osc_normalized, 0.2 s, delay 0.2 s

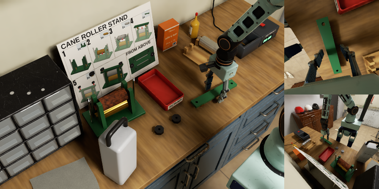R 394 -188 862, 0 0 -100, 98 -18 0, 68. Base. Camera -9 615 1876, 45 -44 -77, -68 -73 1

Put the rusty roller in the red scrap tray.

[0.006, 0.000, 0.132, 0.000, 0.000, 0.000, 0.01, 0.000, 0.000, 0.000]
